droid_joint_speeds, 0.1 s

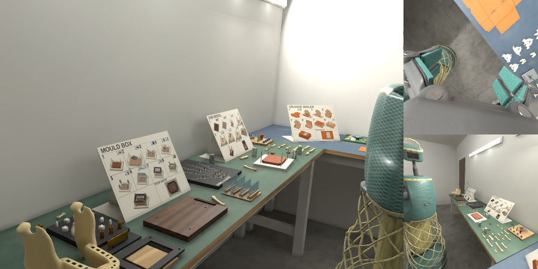R joints 170 -3 -28 109 8 -63 -31, 579 -437 1321, 0 0 -100, 0 -100 0, 112. Torso joints 682. Base. Camera -1497 873 1487, 97 3 -22, 4 -100 4

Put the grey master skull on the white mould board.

[0.02, 0.00, 0.00, 0.02, 0.00, 0.00, -0.01, 0.00, 0.000, 0.292, 0.000, 0.00]
